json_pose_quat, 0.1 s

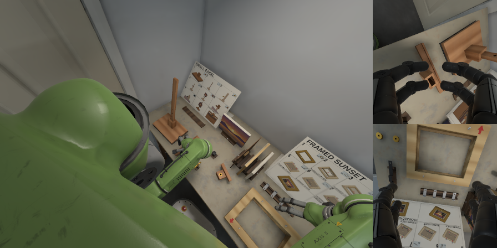R 375 -264 209, 0 0 -100, 0 100 0, 126, tips 18 -74 147, 18 74 147, -18 74 147, -18 -74 147. L 337 299 110, 12 52 -84, 50 70 51, 20, tips 18 18 131, 18 -18 131, -18 -18 131, -18 18 131. Base. Head 42 55. Camera 85 47 854, 43 38 -82, 66 -75 0
{"right": {"position": [0.375, -0.264, 0.209], "rotation": [0.001, 0.000, -1.000, 0.000], "gripper": 0.126, "thumb": [0.018, -0.074, 0.147], "index": [0.018, 0.074, 0.147], "middle": [-0.018, 0.074, 0.147], "ring": [-0.018, -0.074, 0.147]}, "left": {"position": [0.337, 0.299, 0.110], "rotation": [0.014, -0.265, -0.923, -0.279], "gripper": 0.020, "thumb": [0.018, 0.018, 0.131], "index": [0.018, -0.018, 0.131], "middle": [-0.018, -0.018, 0.131], "ring": [-0.018, 0.018, 0.131]}, "base": [0.000, 0.000, 0.000], "head": [0.726, 0.965]}

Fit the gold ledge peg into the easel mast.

{"right": {"position": [0.375, -0.264, 0.210]}, "left": {"position": [0.325, 0.257, 0.103], "rotation": [-0.003, -0.193, -0.966, -0.172]}}
